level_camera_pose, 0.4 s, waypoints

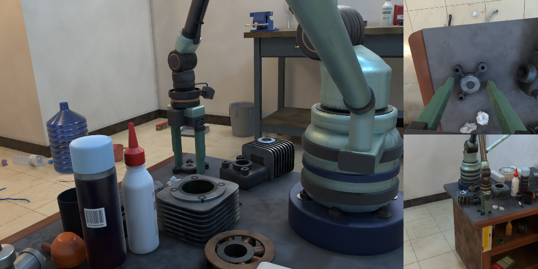R -42 299 761, 0 100 0, 72 0 -69, 60. Camera 314, -1 29 96, 100 5 0
R489575440500600500572500431060

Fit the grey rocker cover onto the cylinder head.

R489575440500600500572500431020
